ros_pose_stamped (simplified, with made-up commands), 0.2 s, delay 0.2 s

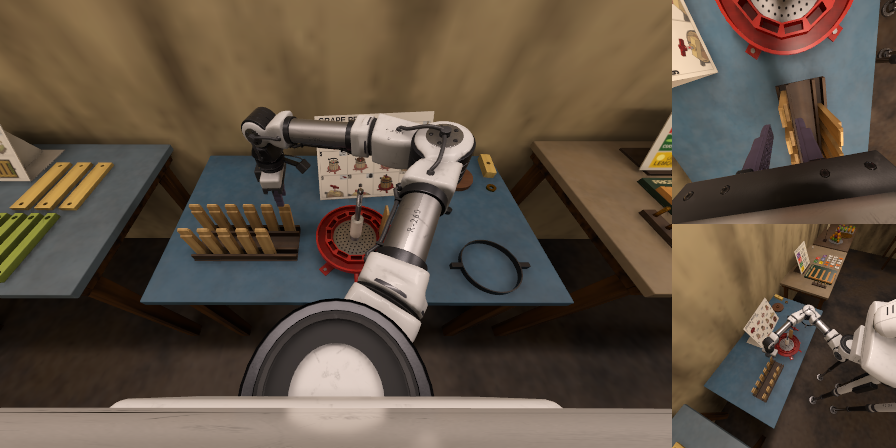R 705 162 951, 1 0 -100, -100 -2 -1, 32. Base. Head 0 54. Camera 243 0 1465, 58 0 -81, 0 -100 0
pose: {position: {x: 0.7051, y: 0.1616, z: 0.9514}, orientation: {x: -0.715, y: 0.699, z: -0.001, w: 0.003}}
gripper: {position: 0.0318}
base: {forward: 0.0000, left: 0.0000, turn_left: 0.000}
head: {pan: 0.001, tilt: 0.951}

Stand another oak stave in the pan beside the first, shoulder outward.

pose: {position: {x: 0.7058, y: 0.1606, z: 0.9369}, orientation: {x: -0.711, y: 0.703, z: -0.002, w: 0.002}}
